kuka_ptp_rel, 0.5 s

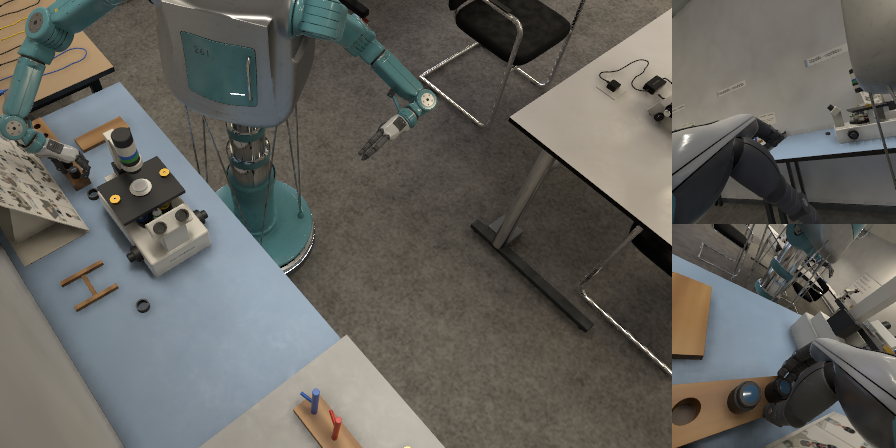R joints 28 55 -51 59 108 -73 -122, 330 -417 49, 1 0 -100, -22 97 0, 42, tips 15 18 124, 21 75 125, 4 75 125. L joints -46 4 59 82 123 -94 -88, 45 399 150, 46 -58 -67, -83 -1 -55, 96, tips 15 12 123, 21 -106 124, 4 -106 125. Torso joints 423. Base. Camera 1173 556 1471, -54 -11 -84, -28 96 6

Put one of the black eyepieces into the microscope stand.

R: PTP_REL {A1 -0.33, A2 0.23, A3 0.06, A4 0.47, A5 0.07, A6 0.22, A7 0.12}
R: GRIP(24.8)
R: SET_thumb({thumb_x 0.2, thumb_y 5.0, thumb_z 0.1})
R: SET_index({index_x 0.0, index_y -6.2, index_z 0.0})
R: SET_middle({middle_x 0.1, middle_y -7.5, middle_z 0.0})
